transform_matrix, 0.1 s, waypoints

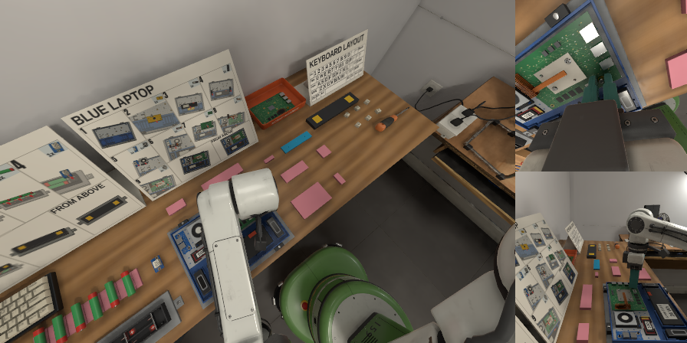R 559 116 44, 0 0 -100, -32 -95 0, 12. Base. Head -35 68. Camera 489 162 568, 31 -22 -93, -57 -82 0
matrix: 0.948 -0.319 0.002 0.559 -0.319 -0.948 -0.004 0.116 0.003 0.003 -1.000 0.044; gripper: 0.012
base: 0.000 0.000 0.000
head: -0.610 1.185

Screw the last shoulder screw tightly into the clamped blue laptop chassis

matrix: 0.983 0.184 -0.004 0.559 0.184 -0.983 0.001 0.117 -0.004 -0.001 -1.000 0.044
head: -0.598 1.181
